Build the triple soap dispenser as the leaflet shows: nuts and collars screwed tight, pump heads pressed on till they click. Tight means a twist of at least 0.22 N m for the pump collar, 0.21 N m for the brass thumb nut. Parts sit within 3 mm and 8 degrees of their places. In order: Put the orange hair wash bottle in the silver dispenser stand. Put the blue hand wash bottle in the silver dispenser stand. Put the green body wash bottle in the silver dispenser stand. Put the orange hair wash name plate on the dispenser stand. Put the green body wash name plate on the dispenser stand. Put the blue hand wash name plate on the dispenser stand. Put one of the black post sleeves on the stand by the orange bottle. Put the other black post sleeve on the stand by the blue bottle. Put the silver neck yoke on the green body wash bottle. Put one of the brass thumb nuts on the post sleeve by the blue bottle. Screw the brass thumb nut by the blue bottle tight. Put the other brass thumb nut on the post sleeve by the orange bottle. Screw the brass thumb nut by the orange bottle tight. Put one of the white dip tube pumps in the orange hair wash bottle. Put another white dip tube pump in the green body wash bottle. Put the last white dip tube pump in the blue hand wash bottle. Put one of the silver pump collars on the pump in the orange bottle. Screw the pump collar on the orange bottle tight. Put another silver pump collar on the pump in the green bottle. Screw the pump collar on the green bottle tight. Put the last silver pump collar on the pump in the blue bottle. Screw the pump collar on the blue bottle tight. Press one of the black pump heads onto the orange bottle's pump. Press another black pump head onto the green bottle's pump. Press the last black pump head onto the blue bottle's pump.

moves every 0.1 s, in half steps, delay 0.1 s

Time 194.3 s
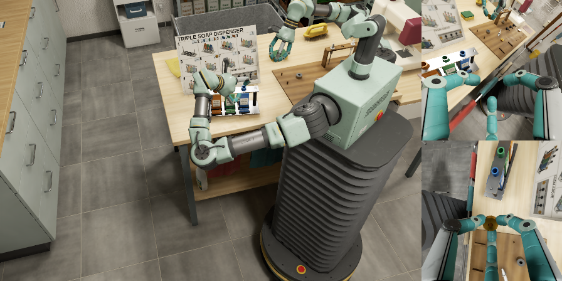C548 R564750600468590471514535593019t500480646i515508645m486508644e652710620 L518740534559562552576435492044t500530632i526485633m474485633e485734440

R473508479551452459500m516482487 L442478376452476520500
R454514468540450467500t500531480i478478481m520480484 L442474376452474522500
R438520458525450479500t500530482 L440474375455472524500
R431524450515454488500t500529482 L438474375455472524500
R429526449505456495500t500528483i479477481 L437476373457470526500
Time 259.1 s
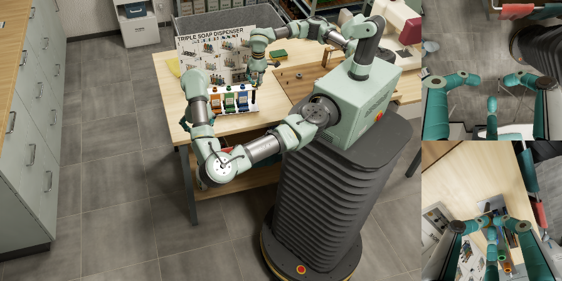C548 R541772584500600500431500428012t500485646i512506646m488507646e607718609 L480732463500600500573500568044t500530632i526485633m474485633e496706403

Rt500498500i502502500m498501501
Rt500490500i509505500m491505501
Rt500486500i512507500m488507500
hold
Rt500494500
R502498502500490500500
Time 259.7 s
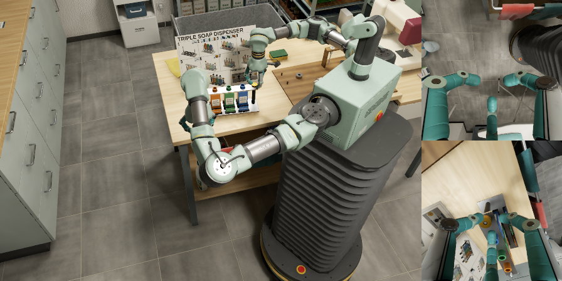C548 R541772584500600500431500428037t500473647i522513647m477513647e607718609 L480732463500600500573500568044t500530632i526485633m474485633e496706403

R501498504500474500500
R499498508500452500500
R499498510502434502500
R498498512502422502500
R498498512500416500500
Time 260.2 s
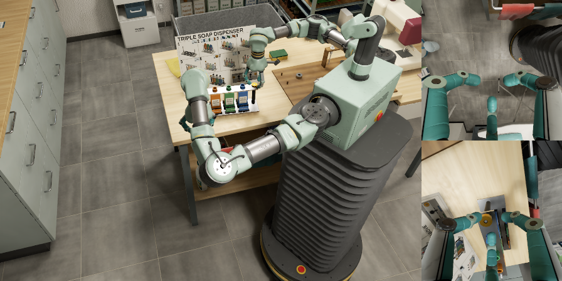C548 R540772585500600500447500415042t500471647i525514647m475515647e607716609 L480732463500600500573500568044t500530632i526485633m474485633e496706403

R498498512500420500500
R498498512500428500500
R499506508500448500500
R501516506500468500500
R502524504
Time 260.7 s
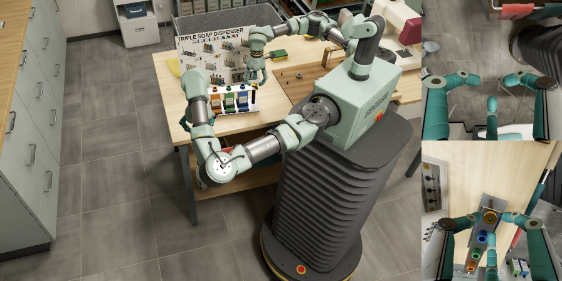C548 R539773587500600500498500400042t500471647i525514647m475515647e607712609 L480732463500600500573500568044t500530632i526485633m474485633e496706403

R502528502
R502522502
hold
hold
R504500499
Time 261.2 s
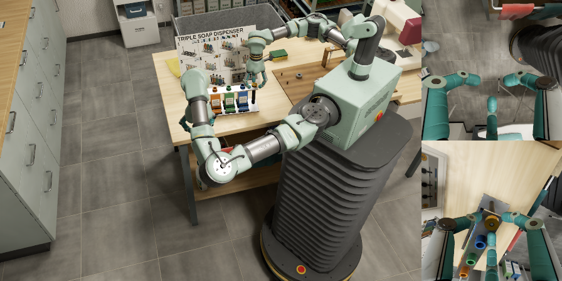C548 R539777588500600500502500400042t500471647i525514647m475515647e607715609 L480732463500600500573500568044t500530632i526485633m474485633e496706403

hold
hold
Rt500506500i495497500m505497500
Rt500512500i489494500m510494500
R504500499t500512500i489494500m510494500
R504500499500502500500t500502499i497498499m503498499
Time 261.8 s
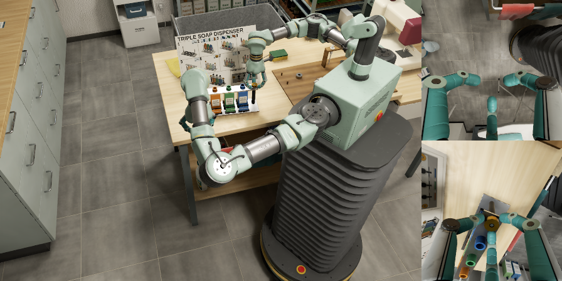C548 R539778588500600500502500400028t500479647i519511647m480511647e607715609 L480732463500600500573500568044t500530632i526485633m474485633e496706403

R502500498t500507497i491494495m509495496
Rt500514493i483490490m516491491
R500500498500502502500t500518491i479487487m520488488
R502498498500506502500t500518490i478487486m520488487
R502498498500524502500i478487486
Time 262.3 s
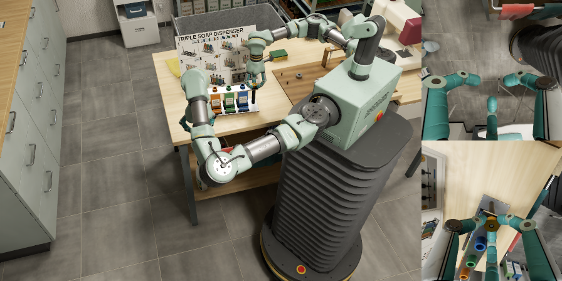C548 R539778588500600500500500400021t500481646i516509646m485509645e607715609 L480732463500600500573500568044t500530632i526485633m474485633e496706403

R502496498500546500500t500518491
R500496500500566500500e498522496
R500496500500572500500t500515493i480490489m515488491
R502496500500556500500t500517492i477490487m515486490
Rt500518491i475492486m514484489
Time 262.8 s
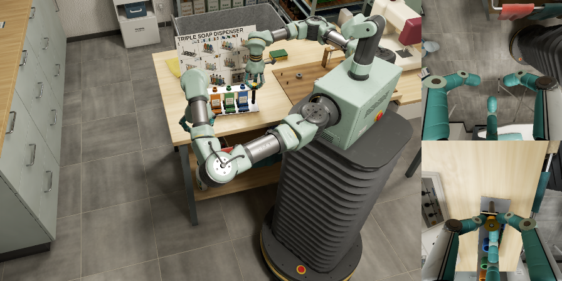C548 R539778588500600500467500405021t500481646i518506646m488512645e606718608 L480732463500600500573500568044t500530632i526485633m474485633e496706403

hold
Ri474494486m512481489
hold
Ri473495486m511479489
Rt500514494i481493491m511487492
Rt500505498i493498497m503494498
Rt500499500i501500500m499500500
Rt500498500i502501500m498501500
Rt500497500i502502500m497502500
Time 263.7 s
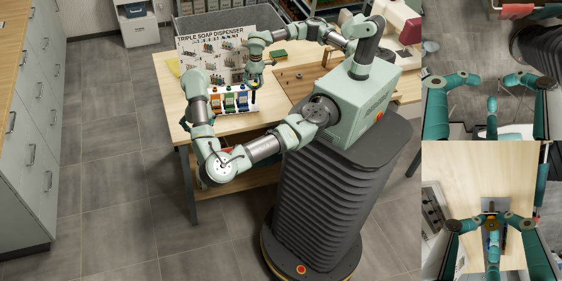C548 R539778588500600501459501409023t500480646i519506646m489513645e606719608 L480732463500600500573500568044t500530632i526485633m474485633e496706403

Rt500497500i503502500m496502500
Rt500492500i506506500m490503501
Ri505506500m490501501
Ri503506500m491500501
hold
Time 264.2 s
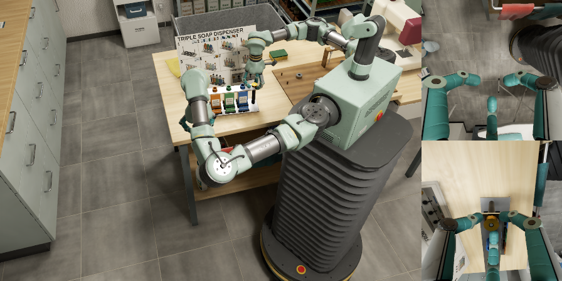C548 R539778587500600500459500409038t500472647i525511646m480516646e606719608 L480732463500600500573500568044t500530632i526485633m474485633e496706403

Rm495500501
Rm495500501
hold
Rm495500501
Rm495500501
Rm494500501
hold
R502498500500502500500t500504500i497499500m500498501
Rt500512500i490495501m508495501
R504498501t500512500m509494501
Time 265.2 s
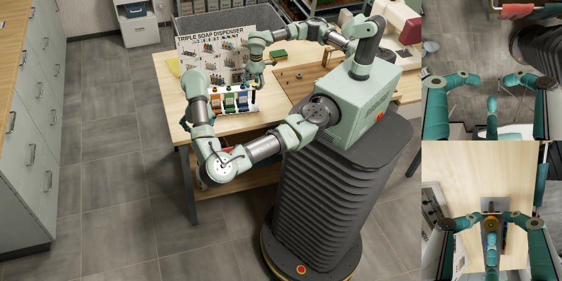C548 R539778587500600500458500409040t500472647i525514646m476514646e607719608 L480732463500600500573500568044t500530632i526485633m474485633e496706403

R506498501498502500500t500511500i490494500m510494500
Rt500503498i496497497m505497497
R506498499500502500500t500509494i489493492m511494492
R506498497500502500500t500516490i481488486m519489486
R504496498t500515492i482489488m518490488
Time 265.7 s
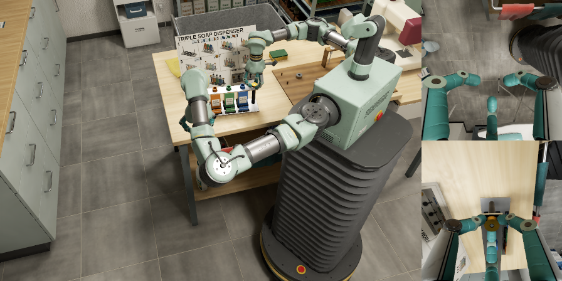C548 R539778588500600500457500410022t500481646i516510645m484509645e607719609 L480732464500600500573500568044t500530632i526485633m474485633e496706403

R504494498500506500500t500516492i481488488m519489488
R504494498500520500500
R504494498500536500500
R504494498500550500500
R506494497500558500500
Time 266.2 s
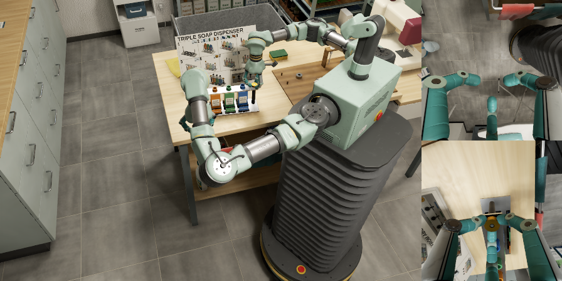C548 R539778588500600500447500415021t500481645i517508645m486509645e607720608 L480732464500600500573500568044t500530632i526485633m474485633e496706403

R506494497500562502500
R506494497500562502500i479492488m516486489
R504494499500546502500i479494489m516485489
Ri479496489m515483488
Ri478498489m515481488
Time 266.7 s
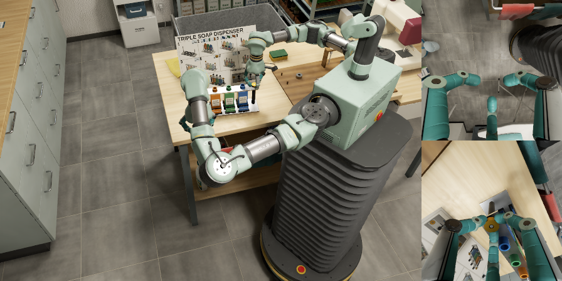C548 R539778588500600500420500440020t500482645i517504644m487513645e607722608 L480732463500600500573500568044t500530632i526485633m474485633e497706403

hold
Ri477499489m514480488
Ri477500489m513479488
hold
Ri476501489m513478488
R502492500
Ri476502489m513477487
hold
R502492500i476503489m513476487
hold
Rt501515492i475504489m513476487
hold
Rt501515492i475505489m513476487
R502492500500516500500
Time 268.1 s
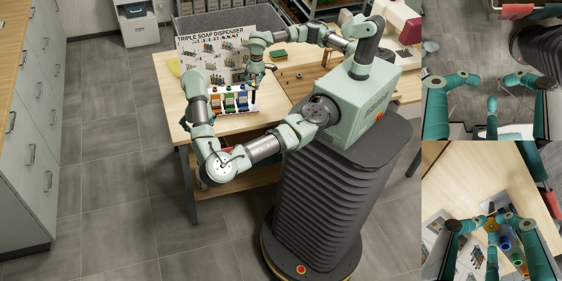C548 R539778587500600500419500441020t500482645i517506645m485511645e607723608 L480732463500600500573500568044t500530632i526485633m474485633e496706403

R502490500500540500500
R504492499498550498500t501517491i486493492
R506492497498540500500t500519490i502489500m515482487
R505496493t500520490i509489505m515498493
Rt500517492i500483497m514508497
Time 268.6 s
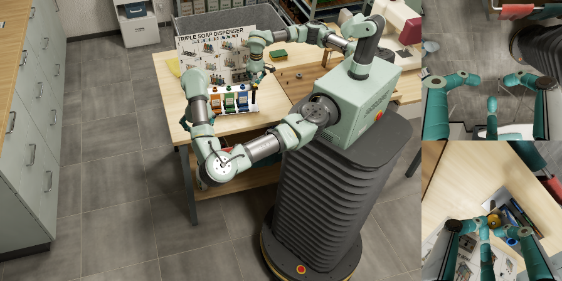C548 R539777589499600500408499460015t500484644i496515637m491490637e607723608 L480732464500600500573500568044t500530632i526485633m474485633e496706403

Ri499482496
Rt500517492i498481495m515506496
Rt500518491i498482496m515504495
hold
R503496492
R503488494
R503478494t500516492i502484497m513505496
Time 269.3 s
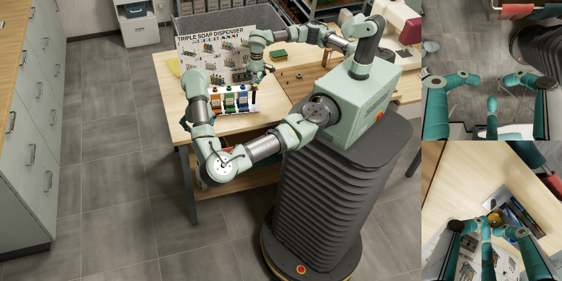C548 R539777589499600501407499463011t500485646i494513638m492492639e607723608 L480732464500600500573500568044t500530632i526485633m474485633e497706403

R503466494t500514494i504486499m510506498
R501462492t500511495i504494501m508506499
Rt500496502i515502508m493510507
R504486499i513504507m493510507
Ri510502505m494510506
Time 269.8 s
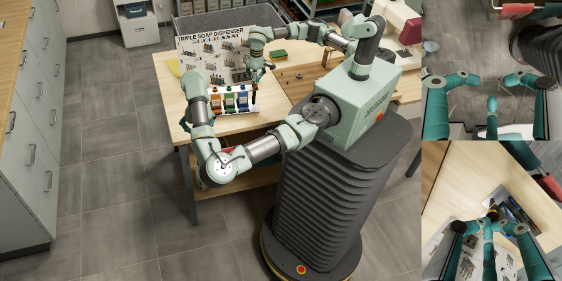C548 R539772587499600500407499462001t500489645i503505642m493497641e607720608 L480732463500600500573500569044t500530632i526485633m474485633e497706403

Rm497505502
hold
Ri501500500
Rm500501500
hold
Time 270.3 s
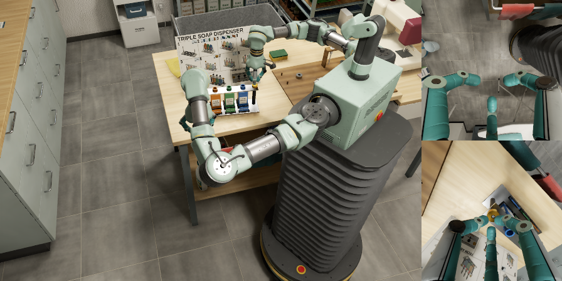C548 R539772588499600500407499462014t500485647i513507647m487507647e607720608 L480732464500600500573500568044t500530632i526485633m474485633e496706403

R504500499
R504502499
hold
hold
hold
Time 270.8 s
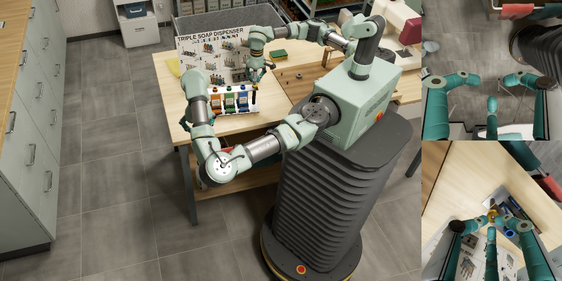C548 R539772588499600500407499462014t500485647i513507647m487507647e607720608 L480732463500600500573500568044t500530632i526485633m474485633e496706403

Rt500498500i502501500m498501500
R502498500t500490500i509506500m491505500
Rt500487500i512507500m488507500
R502498500500498500500t500489500
R504498499500484500500
R504498499500468500500
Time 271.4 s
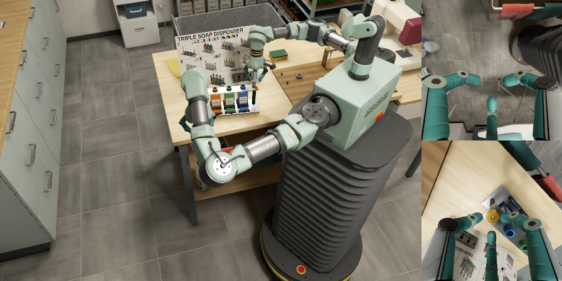C548 R539772588500600500408500462039t500472647i524514647m476514647e607720608 L480732463500600500573500568044t500530632i526485633m474485633e496706403

R504498498500446500500
R506498497500430500500
R505498495500418500500
R505496495500414500500
R505498495500422500500
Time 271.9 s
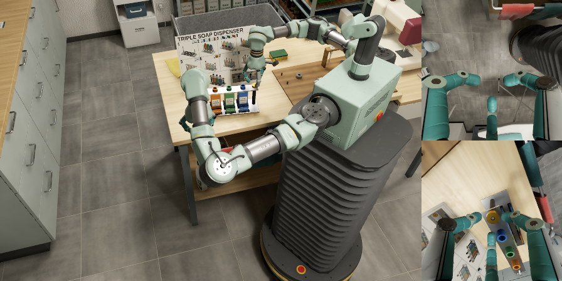C548 R539772587500600500430500428042t500471647i525515647m475514647e607718609 L480732463500600500573500568044t500530632i526485633m474485633e496706403

R506500497500434500500
R504508498500454500500
R504518498
R502526498
R504528499
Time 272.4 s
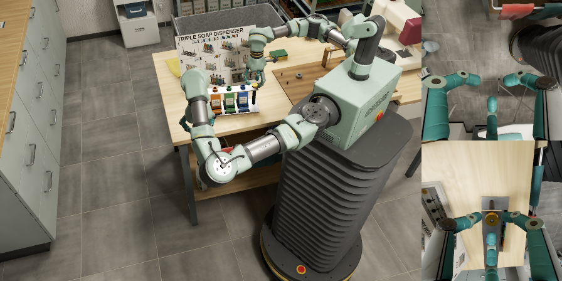C548 R540774587500600500460500408042t500471647i525515647m475514647e607715609 L480732463500600500573500568044t500530632i526485633m474485633e496706403

R504522499
hold
hold
hold
hold
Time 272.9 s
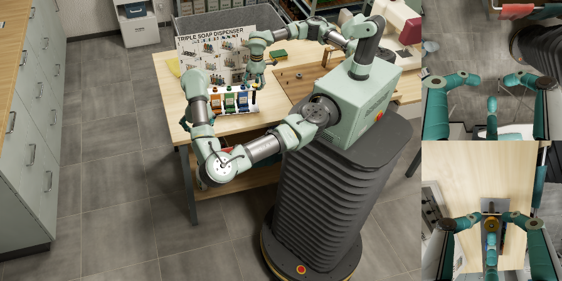C548 R540778587500600500461500408042t500471647i525515647m475514647e607718609 L480732463500600500573500568044t500530632i526485633m474485633e496706403

R502498500t500505500i496498500m504498500
Rt500512500i490494500m511494500
Rt500512500i490494500m511494500
R502498498500502502500t500504499i496497499m505497498
Rt500514493i483490490m517490490
Rt500525485i470483478m530482477
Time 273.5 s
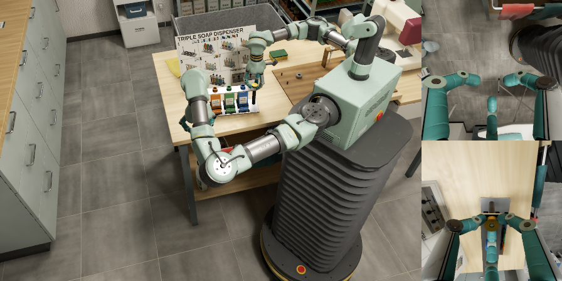C548 R539778587500600500460500408024t500480647i517510647m482510647e607718609 L480732463500600500573500568044t500530632i526485633m474485633e496706403

R504498499500502500500t500528483i468482476m533481475
R504498499500506500500i469482476
R504498499500524500500t500527483i468482475m532483475
R504496498500544500500t500528482i466481473m534482473
R504496498500562500500t500530481i464480470m535480471
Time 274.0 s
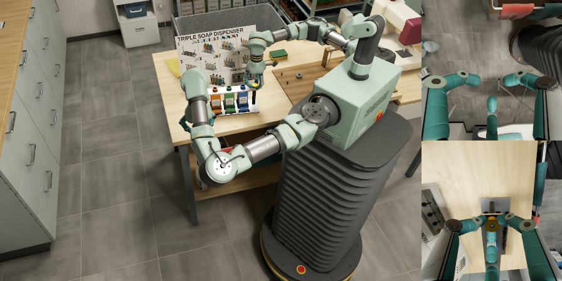C548 R539778587500600500454500411020t500482645i516508645m485509645e607719609 L480732463500600500573500568044t500530632i526485633m474485633e496706403

R504496498500570500500m533479471
R504496498500556500500i462483470m531478472
hold
Ri462487471m530474472
hold
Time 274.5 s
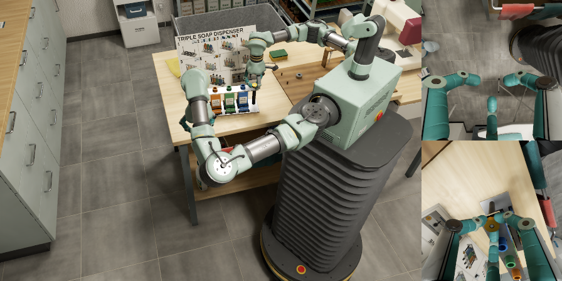C548 R539778587500600500427500432019t500483645i517503645m488513645e607721608 L480732463500600500573500568044t500530632i526485633m474485633e496706403

Rt500525485i466493478m524475478
Rt500524486i467494479m523475479
Rt500520489i473491483m522482483
Rt500507497i490498496m507492496
Rt500499500i501500500m500501500
Rt500498500i502501500m499501500
R502498500t500498500i502502500m498501500
Rt500497500i502502500m497501500
Rt500491500i507508500m490503500
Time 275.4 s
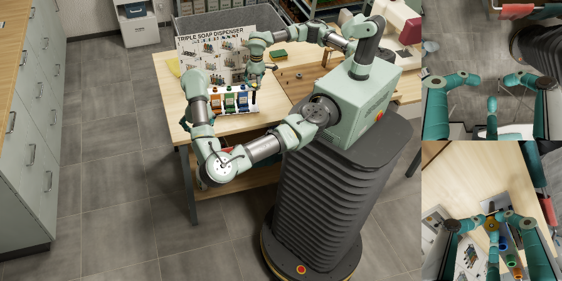C548 R539778587500600500426500433025t500479646i521504645m486514646e607721608 L480732463500600500573500568044t500530632i526485633m474485633e496706403

Rt500490500i506509501m490502501
Rt500494500i504508501m491501501
Ri501505501
Rm496499501
Rt500500501
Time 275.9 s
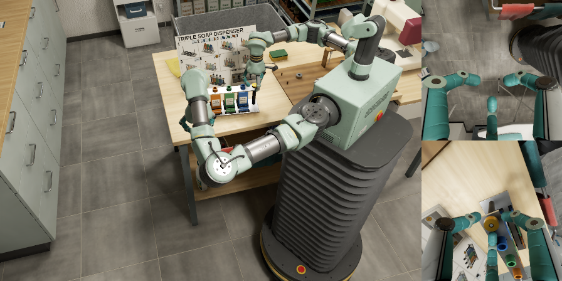C548 R539778586500600500426500433043t500470646i526514646m475515646e607721608 L480732463500600500573500568044t500530632i526485633m474485633e496706403

hold
Rm497500500
Rm497500501
hold
hold
R504498499
R504498499500502500500
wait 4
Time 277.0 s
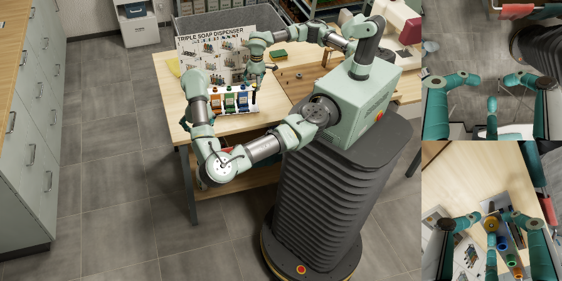C548 R539778586500600500425500433044t500470647i526515646m474515647e607721608 L480732463500600500573500568044t500530632i526485633m474485633e496706403

R502498500500502500500
hold
Rm499501500
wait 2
Rt500509500i493496500m508496500
R504498499t500513500i490494500m511494500
R504498499498502500500t500513500i490494500m511494500
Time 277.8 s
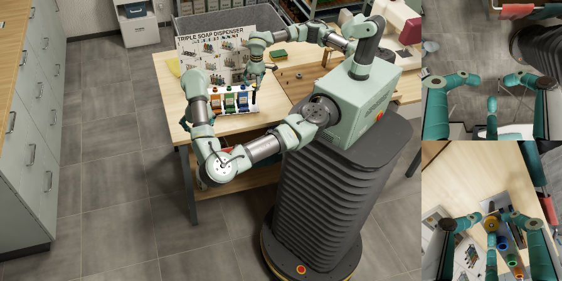C548 R539778587500600500425500434038t500474647i523513647m476514647e607721608 L480732463500600500573500568044t500530632i526485633m474485633e496706403

R506500501t500506500i495498500m505497500
Rt500500499i499500500m505497500
R504500501500502500500t500509496i491494496m509495496
Rt500516492i482489490m517489490
R504500499500506500500t500522489i475485484m523486484
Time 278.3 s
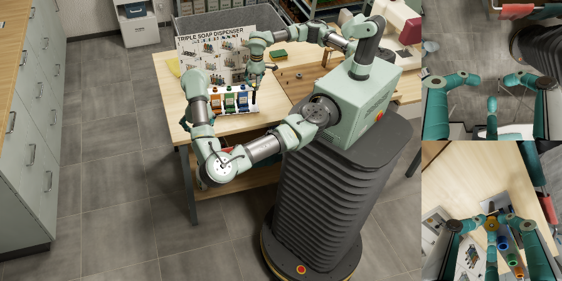C548 R539778587500600500424499435023t500481647i517510647m484510647e607722608 L480732463500600500573500568044t500530632i526485633m474485633e496706403

R504500499500518500500
R504498499500532500500t500518491i480486487m519488487
R504498499500530500500t500514494i484488490m515489491
Rt500516492i481488488m516487489
Rt500518491i478488486m518485487
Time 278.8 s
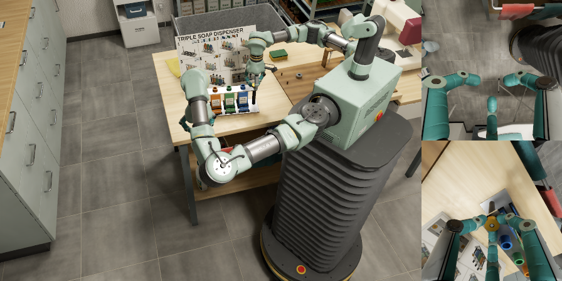C548 R539778587500600500416500446021t500482647i517509646m486511646e607722608 L480732463500600500573500568044t500530632i526485633m474485633e496706403

R504498499500504500500t500520490i475487485m520484486
Rm519483486
hold
R504498499500502500500i476488485
R504498499500514500500
R504498499500526500500
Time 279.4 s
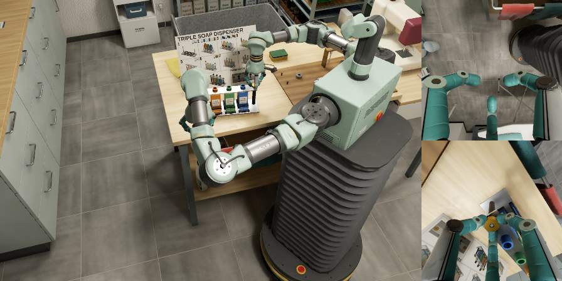C548 R539778587500600500415500448020t500482647i517508646m486511646e607723608 L480732463500600500573500568044t500530632i526485633m474485633e496706403

R504498499500524500500i475488485m518482486
hold
R504498499500508500500i474490485m517480486
hold
Ri474491485m516479486
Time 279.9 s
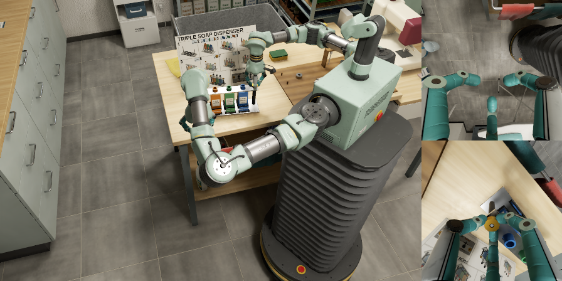C548 R539778587500600500409500458020t500482647i518507646m487512646e607723608 L480732463500600500573500568044t500530632i526485633m474485633e496706403

hold
R504498499500504502500t501520490i473491485m516478486
R504498499500514502500
R504498499500522500500t501520490i473492485m515477486
R504498499500522500500
hold
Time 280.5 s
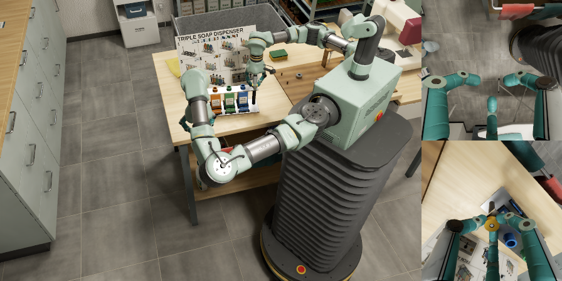C548 R539778587500600500407500463020t500482647i517507646m487512646e607724608 L480732463500600500573500568044t500530632i526485633m474485633e496706403

Rt501520490i473493485m514475486
hold
Rt501520490i473494485m514474485
hold
R504498499500504500500t501520490i472494485m513473485
R504498499500512500500
R506498499500520500500t501520490i473494485m513472485
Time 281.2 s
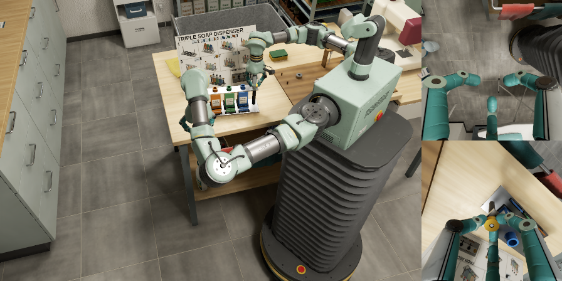C548 R539778587500600500405500468021t500482647i517508646m487512646e607724608 L480732463500600500573500568044t500530632i526485633m474485633e496706403

R506498499500520500500t501520490i473494485
Rt501520490i472494485m515477486
Rt501518490i473491485m516499493
Rt501515492i477486485m518510496
Rt501513493i481485486m518510495
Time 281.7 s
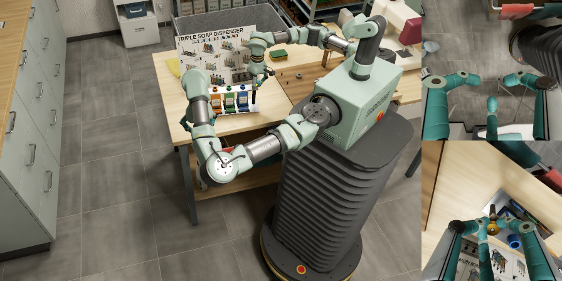C548 R541778586501600499403501477014t500488644i509512644m489486637e607725608 L480732463500600500573500568044t500530632i526485633m474485633e496706403

Rt501513494i482486487m519510495
Rt501512494i482486487m518510495
hold
Rt501507497i489492494m509502497
Rt500501500i499499500m501500500
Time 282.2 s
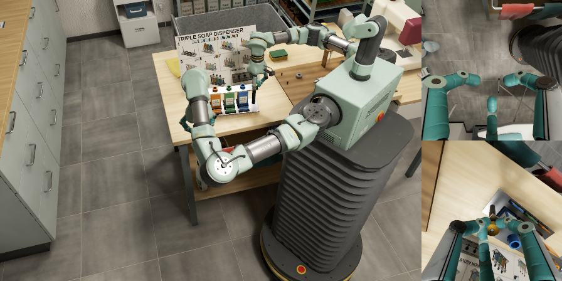C548 R541778586501600500403501478012t500489644i509511644m489487638e607725608 L480732463500600500573500568044t500530632i526485633m474485633e496706403

Rt500499500i501501500m499501500
Rt500498499i502502499m498502500
R495498505t500498499i502503499m497504501
Rt500494499i506504500m493510504
Rt500487500i513505501m486522508
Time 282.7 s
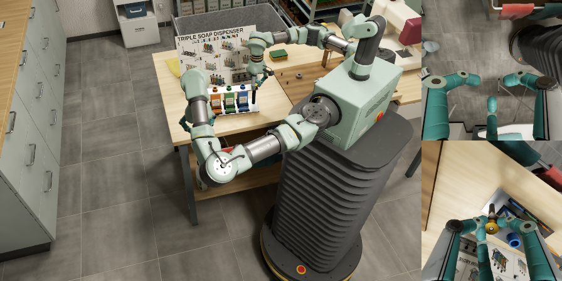C548 R540778586501600500403501478021t500483645i513513645m487485636e607725608 L480732463500600500573500568044t500530632i526485633m474485633e496706403

Rt500485501i512503502m483532511
Rt500491501i508500501m480535511
Rt500498501i503499501m484529506
Rm495513502
Rm499507501
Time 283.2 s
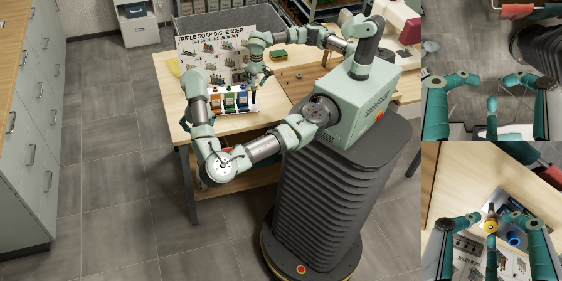C548 R539778587500600500403500477048t500470646i525515646m469519646e607725608 L480732463500600500573500568044t500530632i526485633m474485633e496706403

Rm503502501
Rm504500501
Rm505499501
Rm506497500
Rm506496500
R504490499m506495499
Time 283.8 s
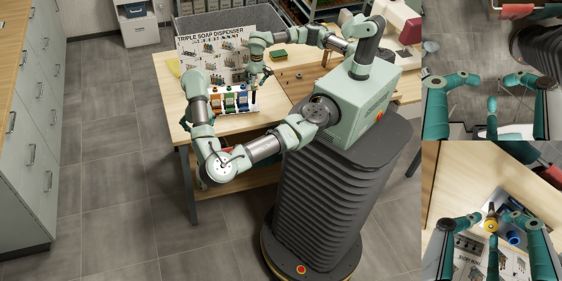C548 R539778587500600500403500477047t500471646i525515647m471522648e607725608 L480732463500600500573500568044t500530632i526485633m474485633e496706403

R504470499m505495499
R506454501500498500500m503495499
R508450503500496502500m500497499e501476504
R519460504500488500500m498498500
R531474508500478500500
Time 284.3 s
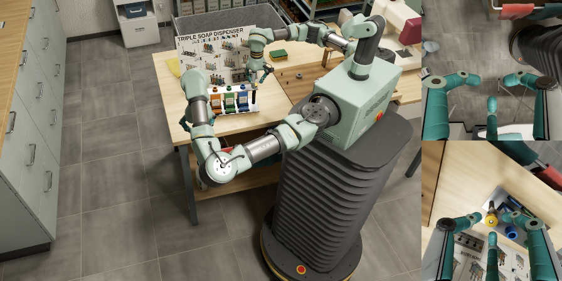C548 R540773587500600500403500477041t500471646i525515647m477515647e607722608 L480732463500600500573500568044t500530632i526485633m474485633e496706403

R544486511500468500500
R560500512500458500500
R575512517500444500500
R594524522500428500500
R608534528500414500500
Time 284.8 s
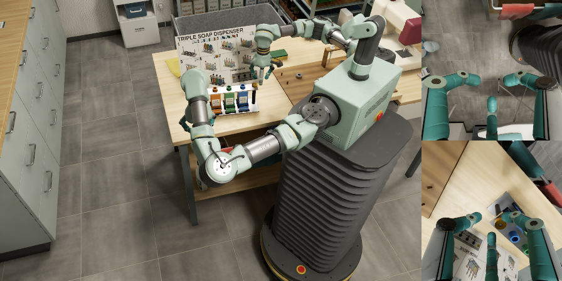C548 R548771589500600500410500456042t500471646i525515647m475514647e615720612 L480732463500600500573500568044t500530632i526485633m474485633e496706403

R617542533500406500500
R623546535498402500500
R627546534500400498500
R629546534500398498500
R631546534500398500500
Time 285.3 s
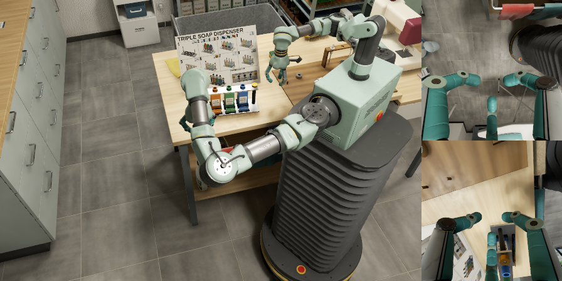C548 R570779595499600500453500412042t500471646i525515647m475514647e637720619 L480732463500600500573500568044t500530632i526485633m474485633e496706403

R633546533500398500500
R635546531500398500500
R635546531500398500500
R635544531500398500500
R633542531500398500500
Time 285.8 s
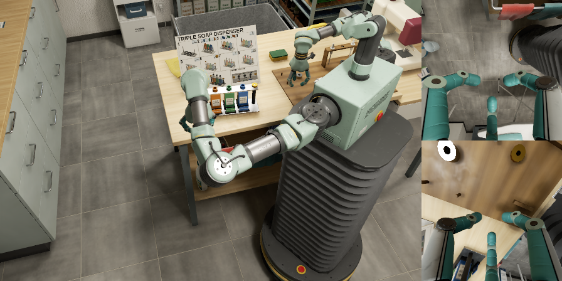C548 R595788602499600500520500402042t500471646i525515647m475514647e663720619 L480732463500600500573500568044t500530632i526485633m474485633e496706403

R631540530500400500500
R618536527500408500500
R600530522500422500500
R573520517500442500500
R543512509500464500500
